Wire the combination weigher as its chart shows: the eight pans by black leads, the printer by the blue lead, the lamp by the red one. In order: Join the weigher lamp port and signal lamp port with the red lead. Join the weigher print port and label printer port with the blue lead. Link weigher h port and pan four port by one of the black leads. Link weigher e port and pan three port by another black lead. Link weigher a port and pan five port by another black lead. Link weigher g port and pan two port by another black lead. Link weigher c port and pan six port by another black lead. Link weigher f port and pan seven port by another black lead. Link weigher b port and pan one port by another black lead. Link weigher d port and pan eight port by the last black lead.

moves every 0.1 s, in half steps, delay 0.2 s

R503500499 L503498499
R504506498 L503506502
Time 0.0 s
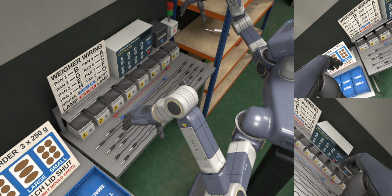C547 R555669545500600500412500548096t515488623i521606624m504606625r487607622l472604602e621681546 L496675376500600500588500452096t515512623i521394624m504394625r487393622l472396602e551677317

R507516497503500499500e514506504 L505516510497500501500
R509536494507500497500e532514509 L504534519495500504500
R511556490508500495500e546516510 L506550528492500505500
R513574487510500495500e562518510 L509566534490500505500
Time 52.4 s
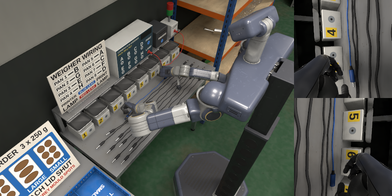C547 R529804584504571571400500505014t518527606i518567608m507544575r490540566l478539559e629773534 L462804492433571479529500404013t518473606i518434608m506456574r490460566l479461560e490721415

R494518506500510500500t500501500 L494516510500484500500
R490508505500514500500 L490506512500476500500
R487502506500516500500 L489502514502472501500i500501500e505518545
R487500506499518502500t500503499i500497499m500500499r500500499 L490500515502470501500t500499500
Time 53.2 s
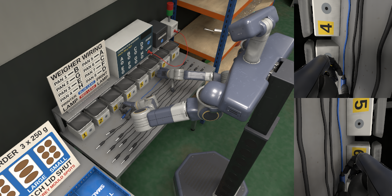C547 R526810587516571569403500523011t517529606i518565607m507544574r490540566l478539559e621772537 L459810498441571461555500417012t518472606i518434608m506456574r490460566l479461560e493731429

R499506502t500499501i500501501m500500501r501500500 L499506502499496502500t500500501m500500501r500500501
Rr501500500 L500508500i500499501
Rr500500501 Ll500499500
Rt501499501
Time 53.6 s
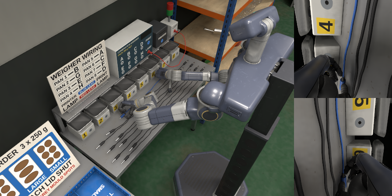C547 R525811587519571568404499528010t517529606i518564607m507544574r490540566l478539559e618771539 L458810499445571455564500423010t517471606i518436607m506457575r490460567l479462560e494733434

Rt501503501i500497501 Lt501496501i500503501
Rt501504501i500496501 Li500504501
Lt501496500
Rt501504500i501495500 Lt501497500i500505501
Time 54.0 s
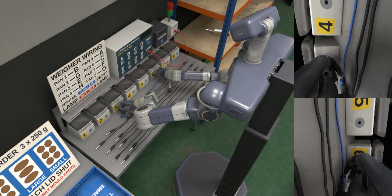C547 R525811588519571568404499527009t517529606i518563607m507544574r490540566l479540559e618771539 L458810499445571455564501423009t516470606i518436607m506457575r490460566l478461560e495733435

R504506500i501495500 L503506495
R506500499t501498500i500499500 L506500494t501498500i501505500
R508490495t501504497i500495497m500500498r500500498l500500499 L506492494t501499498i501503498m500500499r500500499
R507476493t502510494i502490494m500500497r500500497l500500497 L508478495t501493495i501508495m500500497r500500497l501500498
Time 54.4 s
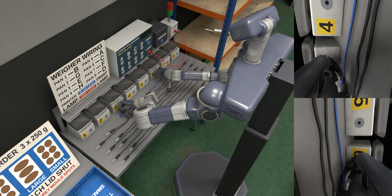C547 R524810588519571568404499527004t517533607i518559608m507544574r490540566l479540559e618771539 L458810499445571455564501423003t517466607i518439608m506457575r490460566l478461560e494733435

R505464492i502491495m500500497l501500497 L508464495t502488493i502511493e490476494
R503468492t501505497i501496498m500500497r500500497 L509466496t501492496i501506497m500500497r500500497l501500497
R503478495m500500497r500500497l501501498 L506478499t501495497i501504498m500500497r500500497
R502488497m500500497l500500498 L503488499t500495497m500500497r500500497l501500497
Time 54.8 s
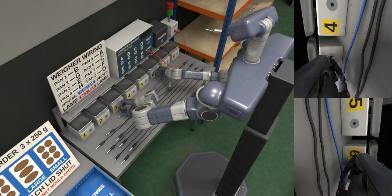C547 R525806587519571568404500528003t518533606i519558607m507544572r490540564l479540557e618771539 L459806499445571455564500423003t517467606i518442607m506456572r490460564l479461558e493731433

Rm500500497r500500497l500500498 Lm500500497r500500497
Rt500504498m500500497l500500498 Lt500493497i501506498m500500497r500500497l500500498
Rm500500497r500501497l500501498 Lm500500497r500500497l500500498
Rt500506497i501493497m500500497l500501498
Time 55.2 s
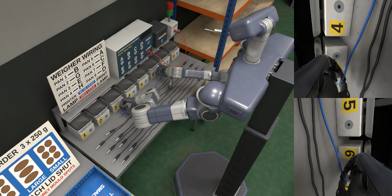C547 R525803586519571568404500528003t518534606i519559607m507544568r490540561l479540554e618771539 L460803498445571455564500423002t518466606i519441607m506456569r490460561l479461555e492729432

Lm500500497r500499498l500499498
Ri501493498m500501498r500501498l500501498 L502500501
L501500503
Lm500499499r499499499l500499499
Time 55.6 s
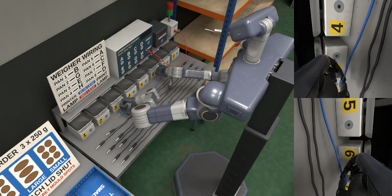C547 R525803586519571568404500528003t518534606i519558607m507544564r490541558l478541552e618771539 L460803498445571455564500423002t517466606i519441608m506456565r491460558l479460553e492729432

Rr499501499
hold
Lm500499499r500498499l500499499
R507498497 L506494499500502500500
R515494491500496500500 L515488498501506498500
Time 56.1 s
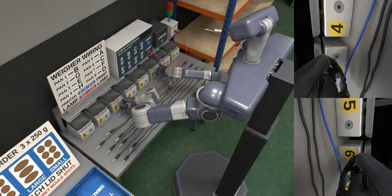C547 R525803586519571568404500528003t518534606i519558608m507545563r490542556l478542551e618771539 L460803499445571455564500423003t517466606i519441608m506455563r490459557l478459551e493729433

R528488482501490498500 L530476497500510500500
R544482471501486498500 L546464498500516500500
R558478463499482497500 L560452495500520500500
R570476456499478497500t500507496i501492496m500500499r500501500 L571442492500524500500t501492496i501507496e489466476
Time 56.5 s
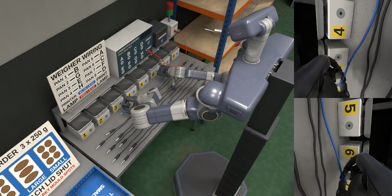C547 R529802583516570569403500523003t518534606i519558608m507545563r490542556l478542551e622773536 L464800499443571458559500419003t517466606i519441608m506455562r490457556l478458551e492728431

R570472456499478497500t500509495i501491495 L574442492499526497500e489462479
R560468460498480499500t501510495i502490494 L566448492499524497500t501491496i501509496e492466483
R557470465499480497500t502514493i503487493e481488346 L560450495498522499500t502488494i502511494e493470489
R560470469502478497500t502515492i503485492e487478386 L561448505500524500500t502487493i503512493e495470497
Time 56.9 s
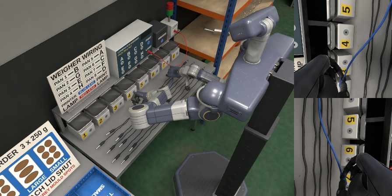C547 R543796574506571570400501507003t517534606i518558608m507545562r490543556l478542551e633778511 L479788498437572470543500410003t517466606i518441607m506455562r490457556l478458551e490721425

R559468473502474497500t502516491i503485491e499482426 L563442516500526500500t502485492i503513492e495468504
R551462487500472496500e502494478 L561438531498528499500t502486492e495464516
R538456500499470494500e501506524 L552438545498528499500t501491496i498508495e497462524
R526450511498468496500 L548442556499530497500t502492496i501507496e497462527
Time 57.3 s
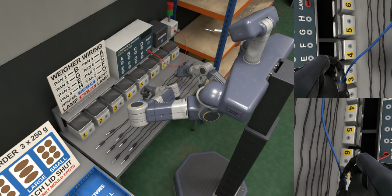C547 R555788568494571571401503489003t517534607i518558608m507545562r490543556l478542551e630775483 L492776501433572483525499403002t517466606i520442608m506455562r490457556l478458551e488714424

R516448520498468496500 L546442559499530497500t501493496e500462531
R512448522499468494500 L546440559501530498500e500464531
R514446523499468494500 L547440557501530498500
R515446521498466496500 L547440560501530498500
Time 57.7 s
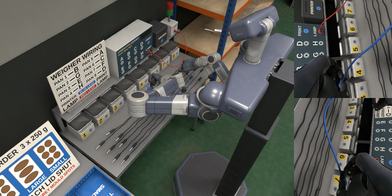C547 R559777571480571567406505466003t517534607i518558608m507545562r490543556l478542551e630777493 L502763514431573498502499400003t517466606i519442608m506455562r490457556l478458551e488706430

R515446521498468496500 L546440562501530498500t501492496e508462533
R512446522499468497500e520482619 L544440561501528498500e509460531
R511448524499468497500e522474615 L543442560501530498500t501490495i501508495e510466530
R507454526498470496500 L542442562501530498500t502489494i502510494e511470528
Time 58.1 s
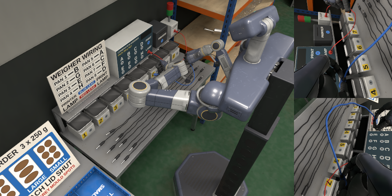C547 R561765575466572560418507444003t517534607i518558608m507545562r490543556l478542551e632778517 L512750528433573513479499402003t517466606i519442608m506455562r490457556l478458551e489698437

R498458529499472497500t502515492i503486492 L540440560501530498500t502487493i502511493e512472529
R479466537499478497500t502511494i502490494 L533446561501528498500t502486492i502513492e512478529
R462476542498482499500t501507496i501493496 L525456563501526498500t502484491e512482529
R446486549500486500500 L510470567501524498500i501514492
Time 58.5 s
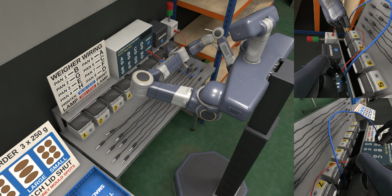C547 R561756582455574551432509427003t517534607i518558608m507545562r490543556l478542551e636771540 L521737543439574528458499409003t517466606i518442608m506455562r490457556l478458551e491690444

R435494554500490500500 L493486571501522498500
R430496555500492500500t501508496i502492496 L473504573501518498500t505486493i496514491
R432500552502492501500t501510495i502490495 L460516574502514501500
R440502547503492499500t501512494i502489494 L456520569502512501500e511530535
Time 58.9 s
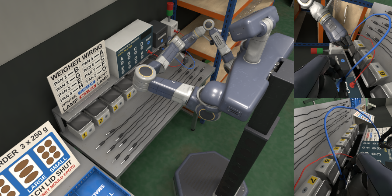C547 R548754593451575545440508420003t517533607i518558608m507545562r490543556l478542551e631761555 L522732559445575538443500418002t516465606i518441609m506455562r490457556l478458551e494689451

R446504541t502513493i502488493 L457518561501510498500t502483490e511528531
R455504533502498501500t502515492i503486492 L462514545501506498500
R466504524t502516491i503485491 L471512531502504501500
R479502515 L479506518t502484491i503513492
